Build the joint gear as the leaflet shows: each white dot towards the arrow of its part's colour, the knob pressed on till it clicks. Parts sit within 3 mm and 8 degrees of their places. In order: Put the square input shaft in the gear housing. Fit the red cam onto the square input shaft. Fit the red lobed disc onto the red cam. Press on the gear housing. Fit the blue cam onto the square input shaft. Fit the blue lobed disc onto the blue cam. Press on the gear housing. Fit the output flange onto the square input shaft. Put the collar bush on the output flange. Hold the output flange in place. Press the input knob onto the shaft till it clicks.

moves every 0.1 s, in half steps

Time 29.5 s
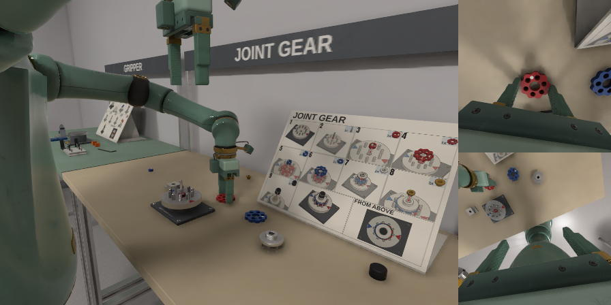C514 R482501374500600498551498414110e510454307 L499586441498600499532500405056e433505459

hold
hold
L498484499500502500500
L493466498500508500500
L483446492500528500500
L473434485500546500500
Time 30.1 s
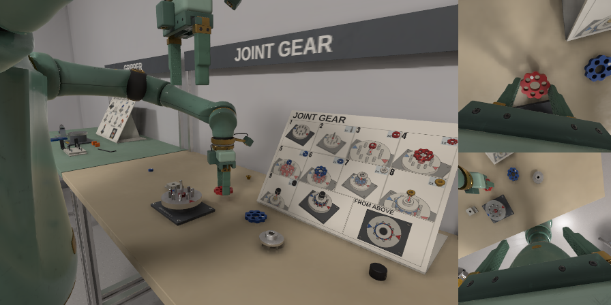C514 R482501374500600498551499414110e510454307 L497577440499600500518500402056e431500461

L466436480500556500500
L461446480500562500500
L461456480501562502500
L461460478501562502500
L458464476499562502500
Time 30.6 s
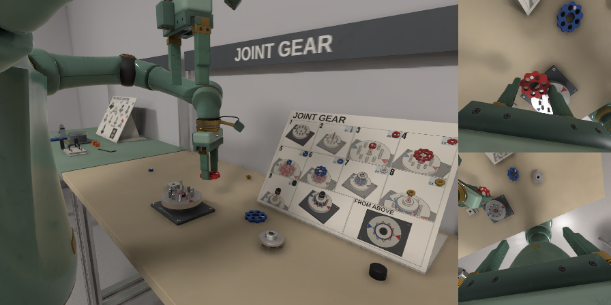C514 R482501374500600498551499414110e510454307 L486564435499600501463501407056e424489465

L456468477499562502500
L456472477501562502500
L456476475500562500500
L453482473498562501500
L449488475499560502500
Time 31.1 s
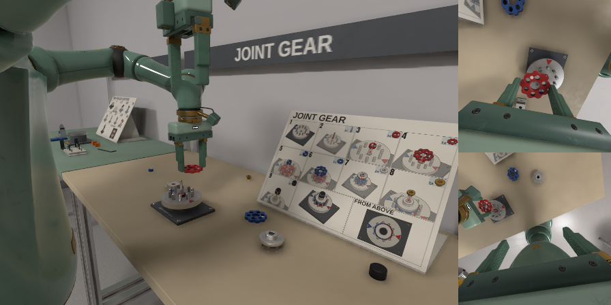C514 R482501374500600498551499414110e510454307 L474558429500600501418500443056e417483468

L456506477501554502500
L468524482500546500500e494498502
L483542490500540500500
L495550497500534500500
L500544500500522500500
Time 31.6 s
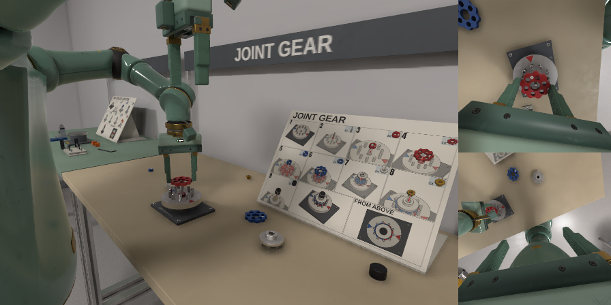C514 R482501374500600498551498414110e510454307 L468567427500600502402500479056e416484469

L500528500500510500500
L498512501
hold
hold
L499500498
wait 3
L500500500
